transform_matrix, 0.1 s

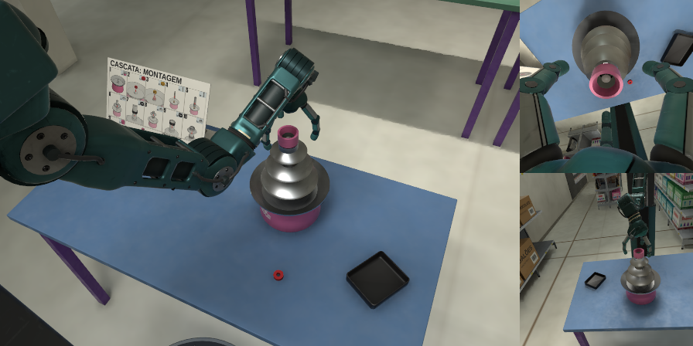R 586 -109 1054, -1 0 -100, -79 -61 1, 119, tips 0 -69 153, 58 34 153, -58 34 153. Camera -120 -413 1781, 57 32 -75, 42 -91 -7
matrix: 0.607 -0.795 -0.007 0.586 -0.795 -0.607 -0.003 -0.109 -0.002 0.007 -1.000 1.054; gripper: 0.119; thumb: 0.000 -0.069 0.153; index: 0.058 0.034 0.153; middle: -0.058 0.034 0.153

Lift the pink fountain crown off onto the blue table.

matrix: 0.607 -0.795 -0.004 0.586 -0.795 -0.607 -0.004 -0.109 0.000 0.005 -1.000 1.040; gripper: 0.105; thumb: 0.000 -0.064 0.153; index: 0.049 0.029 0.153; middle: -0.049 0.029 0.153
